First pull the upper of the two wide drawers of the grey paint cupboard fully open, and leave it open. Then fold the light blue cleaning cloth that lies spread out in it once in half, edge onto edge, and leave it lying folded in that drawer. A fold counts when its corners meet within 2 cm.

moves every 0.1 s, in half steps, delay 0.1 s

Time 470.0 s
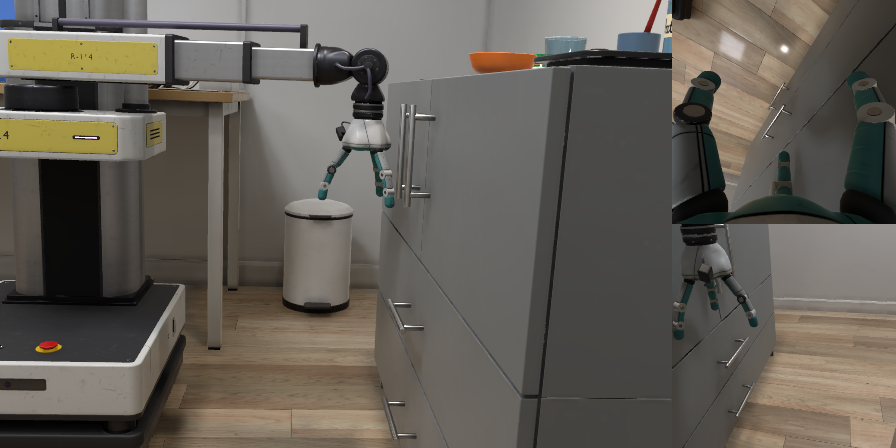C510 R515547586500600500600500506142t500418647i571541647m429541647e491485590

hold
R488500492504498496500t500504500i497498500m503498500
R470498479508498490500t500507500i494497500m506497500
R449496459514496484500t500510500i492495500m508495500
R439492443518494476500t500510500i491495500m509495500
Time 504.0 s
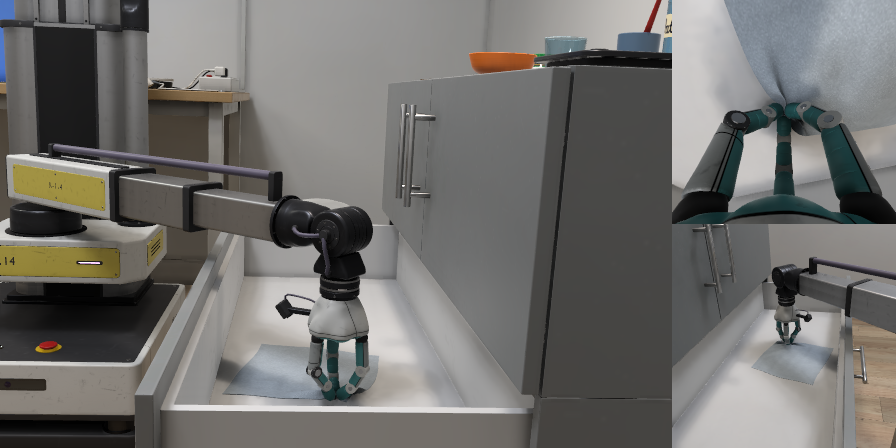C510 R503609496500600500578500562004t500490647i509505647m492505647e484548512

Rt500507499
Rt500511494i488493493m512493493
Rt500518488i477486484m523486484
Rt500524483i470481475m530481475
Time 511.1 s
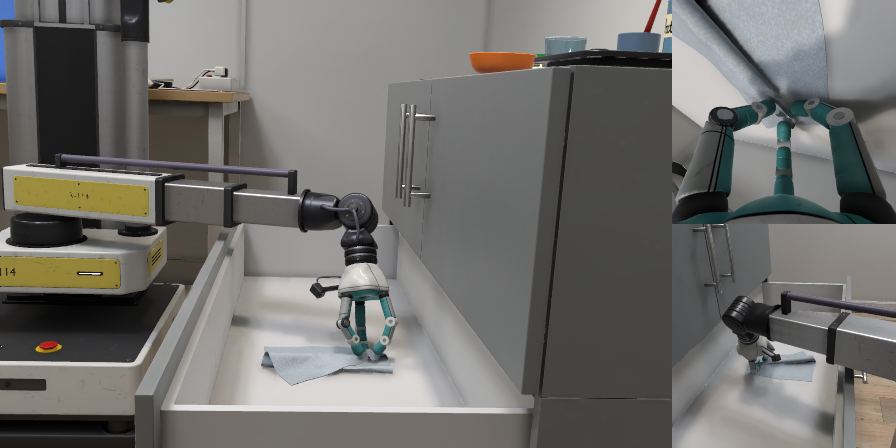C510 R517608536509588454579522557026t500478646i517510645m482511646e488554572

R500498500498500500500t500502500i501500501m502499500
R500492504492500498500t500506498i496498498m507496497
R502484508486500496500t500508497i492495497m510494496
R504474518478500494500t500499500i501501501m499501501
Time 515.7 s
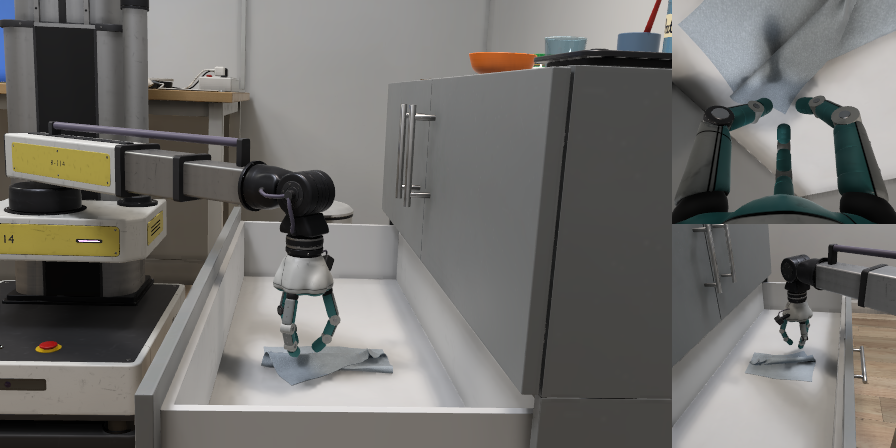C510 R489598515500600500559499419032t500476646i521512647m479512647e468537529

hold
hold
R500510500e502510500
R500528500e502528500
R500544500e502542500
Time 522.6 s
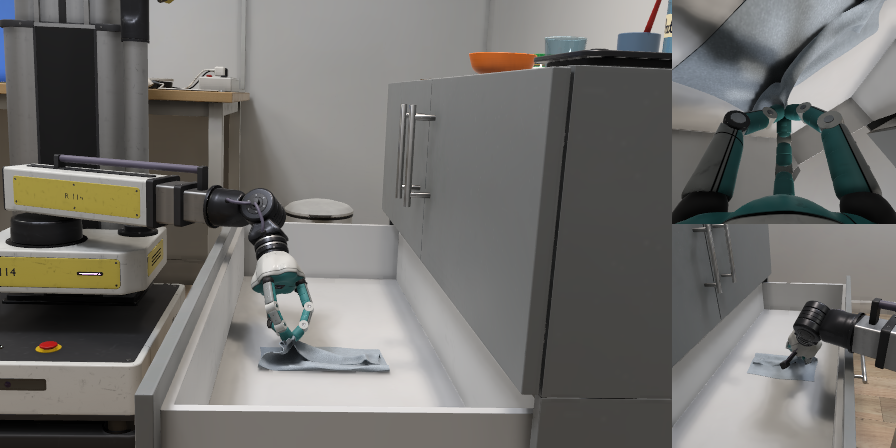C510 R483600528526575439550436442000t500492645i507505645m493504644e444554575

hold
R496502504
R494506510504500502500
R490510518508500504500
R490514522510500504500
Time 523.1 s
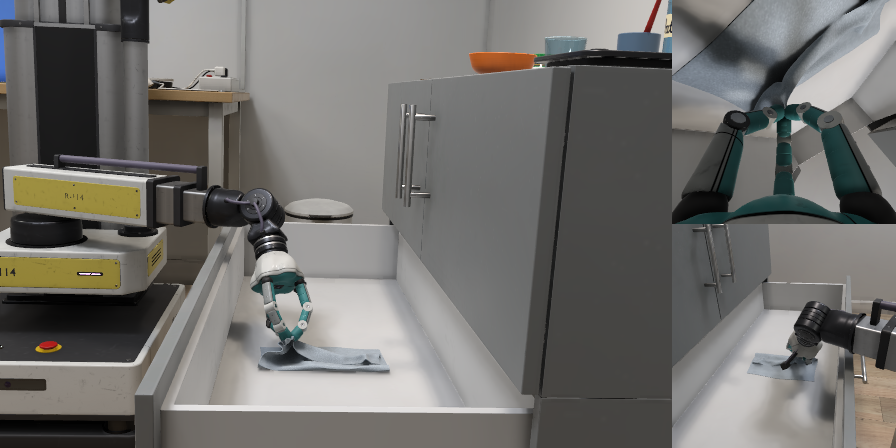C510 R483600529525576440551437441000t500492645i507505645m493504644e444554575

R486516522512500504500
R486518522512500506500
R486518522514500506500
R488518522514500506500
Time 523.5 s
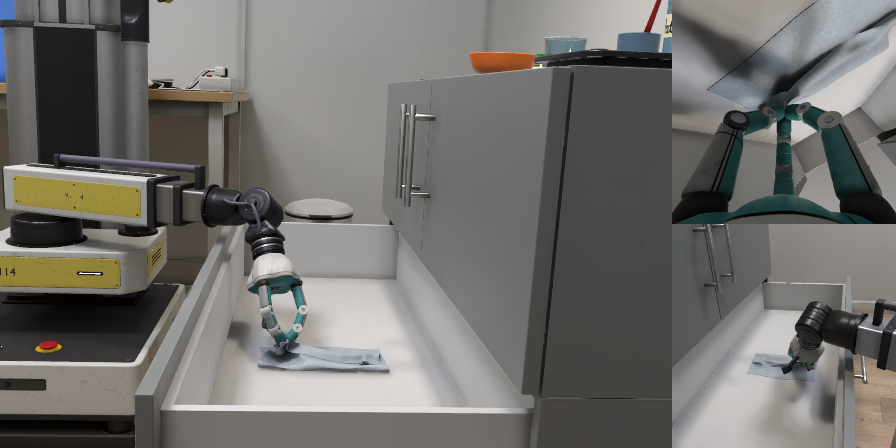C510 R480604534522582447553444436000t500492645i507505645m493504644e443554576

R488516520514500506500
R490514516512500506500
R494512512510500504500
R496508508508500502500
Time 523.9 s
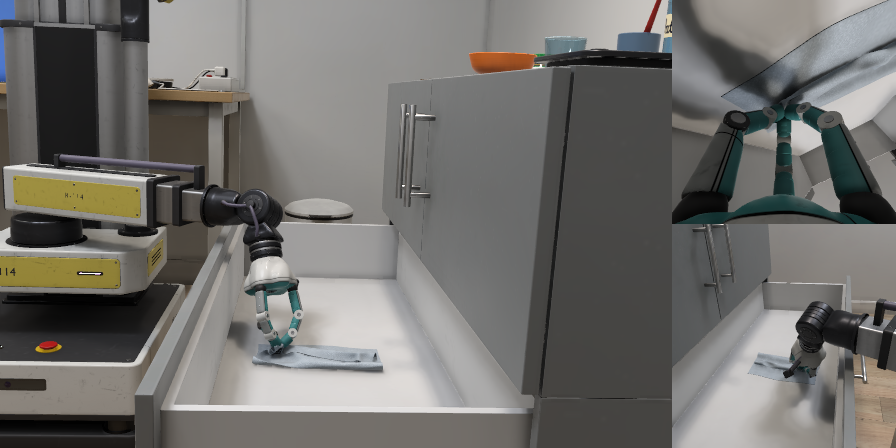C510 R478607538519587454555452431000t500492645i507505645m493504644e443554575

R498504504504500502500
hold
hold
hold
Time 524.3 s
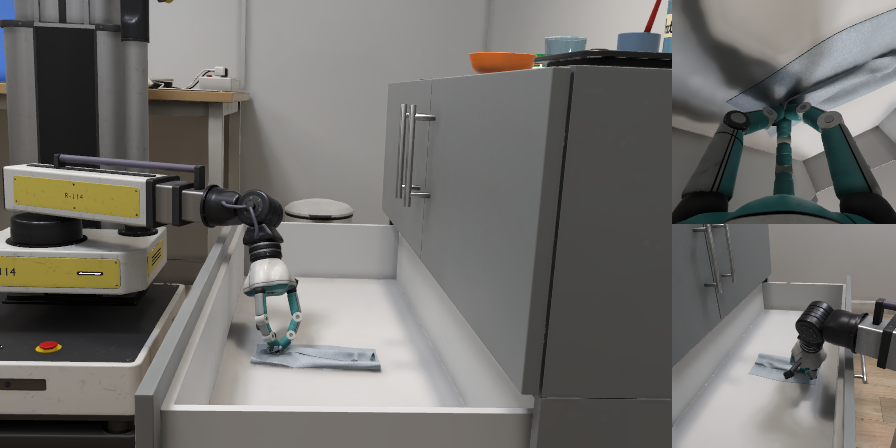C510 R477608539518588457555454430000t500492645i507505645m493504644e443554575

hold
hold
Rt500520487i474485479m524486481
Rt500512492i483490487m515491489
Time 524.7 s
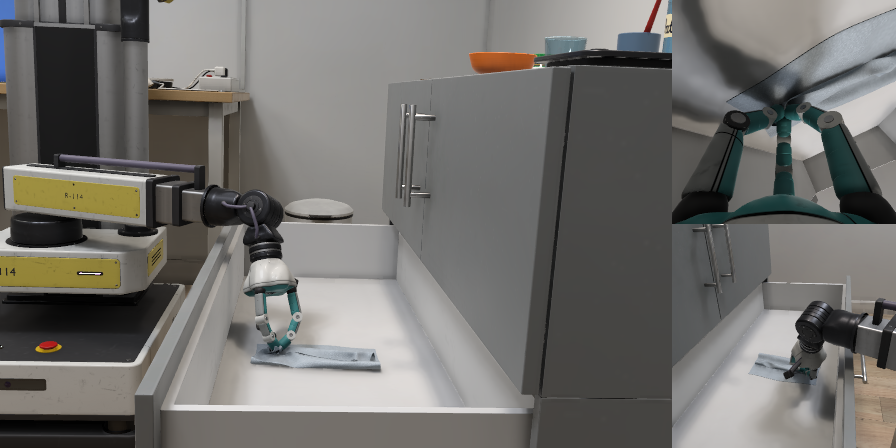C510 R477608539518588457555454430000t500492645i507505645m493504644e443554575

Rt500497498i499499497m500500498
Rt500488501i510505501m490506502
Rt500486502i511507502m489507503
Ri511507503m489507504
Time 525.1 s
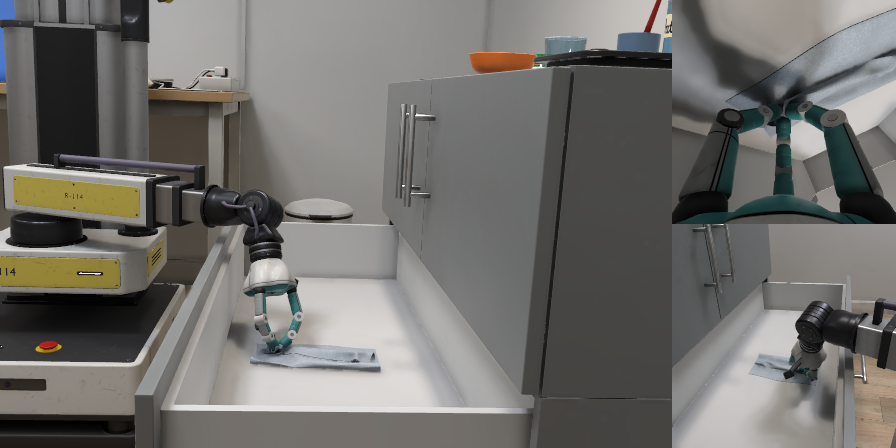C510 R477608539518588457555454430016t500483646i514508645m486508645e443554575

Rt500495501i505503501m495503501
Rm499501500
R498500502498500500500t500495502
R498494504494500496500t500494502
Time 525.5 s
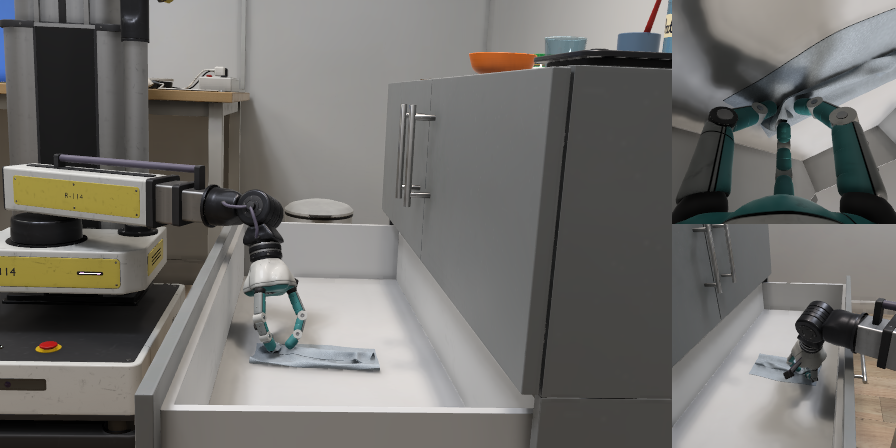C510 R477608539518588456555454430025t500482645i519511646m481511647e443554575

R496486508488500494500
R492474514480500490500t500494502
R490468520474500490500t500499501
R490468522478500490500t500504499i497498499m504498499
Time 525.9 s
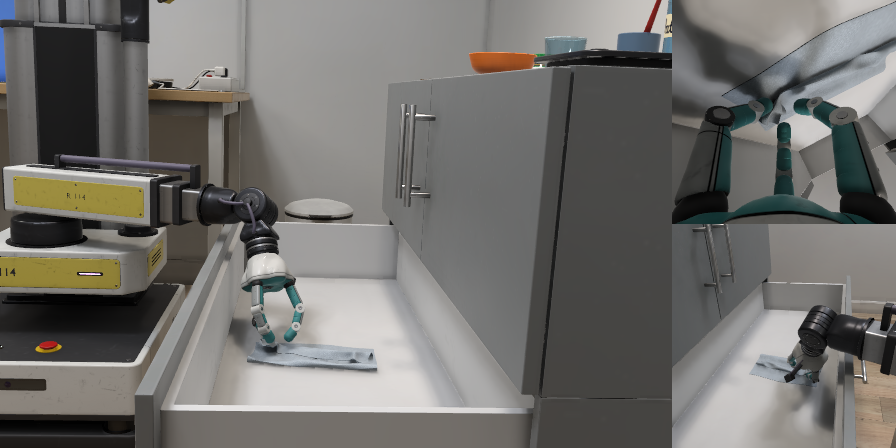C510 R476603542523581445552442437029t500476647i519511646m482511647e438554583

R492476516484500492500t500509497i492496497m508495497
R494486508t500502499i500500501m499500500
R500496504496500498500i502501501m497502501
hold
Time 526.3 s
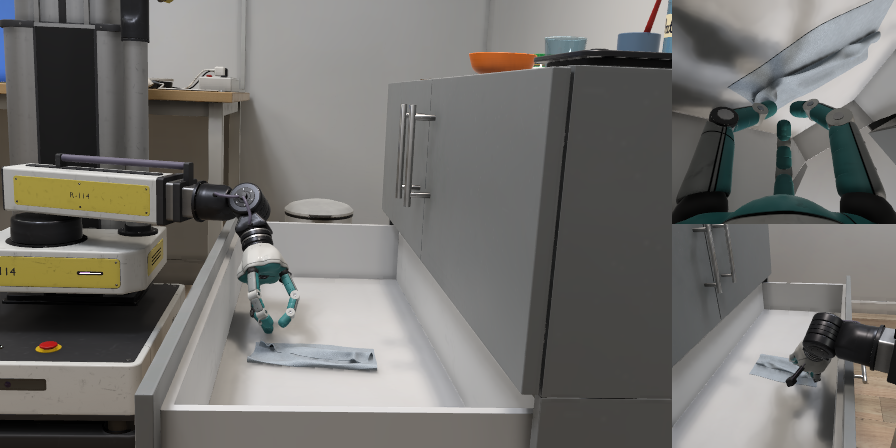C510 R475600544526575440550436442022t500480646i516509646m484509646e435554588

Rm498501501
R498500498
R498490498e500490500
R500474500e500474500
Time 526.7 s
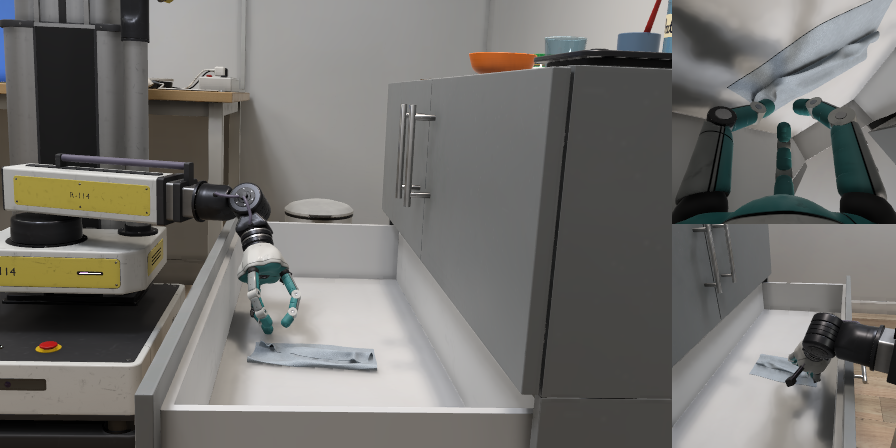C510 R475599544526575439550436442026t500479646i518510646m482510647e435553588

R500456500e500460502
R500444500e498454504
R500440500e498452506
R500444500e498454504
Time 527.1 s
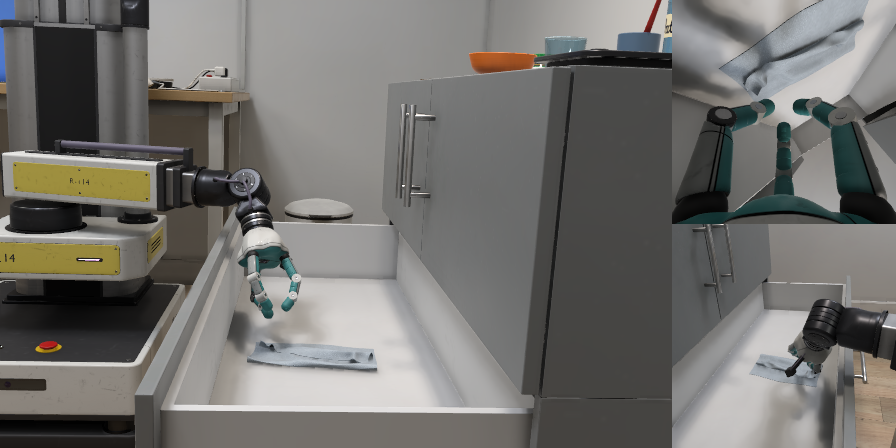C510 R475590544526574438550435443026t500479646i518510646m482510647e435544588

R500454500e502454498
R500470500e504464496
hold
hold
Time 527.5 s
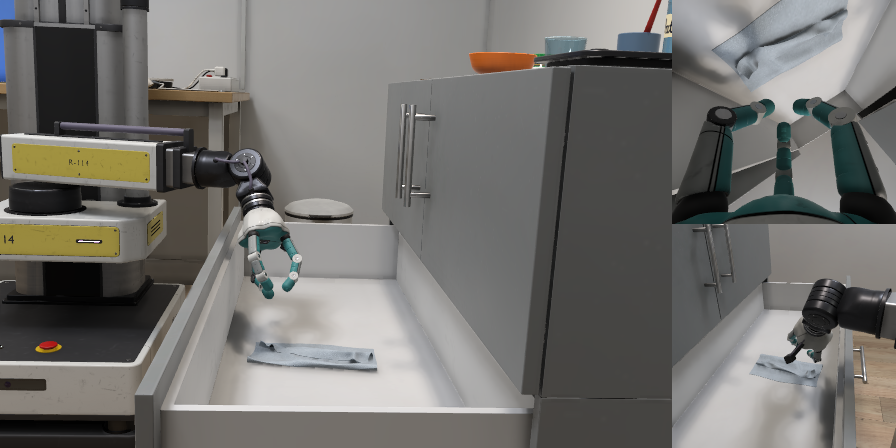C510 R475583544526575439550436442026t500479646i518510646m482510647e435537588

hold
R500506494502496508500t500503500i497498500m503498500
R500514486504494516500t500504500i496498500m505497500
R500522476508488526500t500504500i496498500
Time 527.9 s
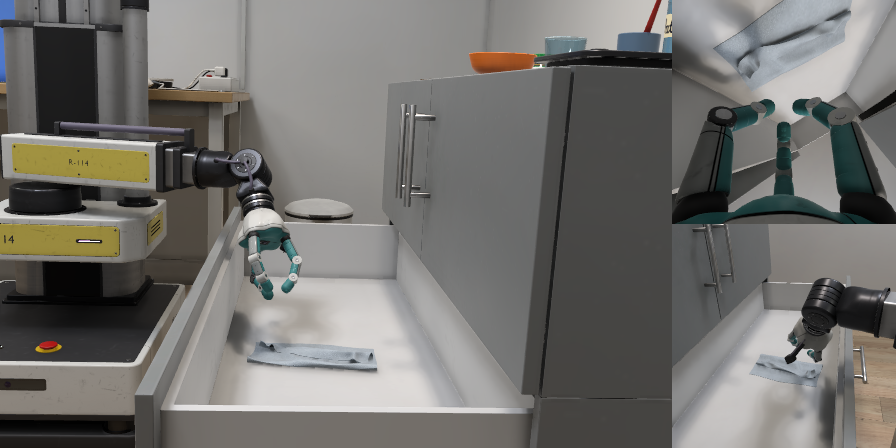C510 R475585542523577441555440442021t500481646i516509647m484509647e437537586

R498526472513484534500t500504500i496498500m505497500
R497532466517478542500t500504501i496498500m505497500
R497534462523470548500t500504501i496497500m505497500
R497534460529464548500t500505500i496497500m505497500
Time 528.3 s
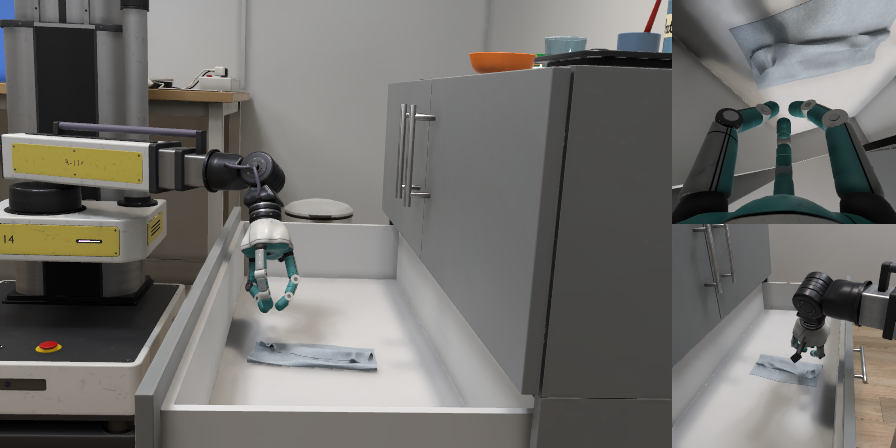C510 R474591536508588453577465447010t500486647i512507647m489506647e446537574

R497528462533464541500t500506500i496497500m505497500
R499522468531466533500t500506500i495498500m505497500
R500514474526470526500t500505500i495498500m505498500
R500510482522476520500t500502499i498499499m503499498
